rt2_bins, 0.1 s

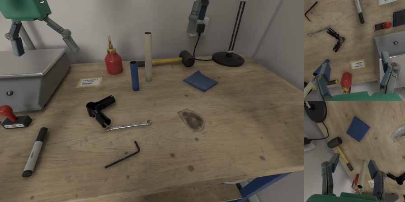R 594 -210 1140, 27 -7 -96, -76 60 -26, 76. L 503 212 1098, 0 0 -100, 0 100 0, 116. Base. Head -7 41. Camera 127 -10 1241, 74 -9 -66, -12 -99 0

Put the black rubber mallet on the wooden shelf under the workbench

0 136 123 125 124 124 141 102 128 128 128 128 128 128 0 128 128 128 128 128
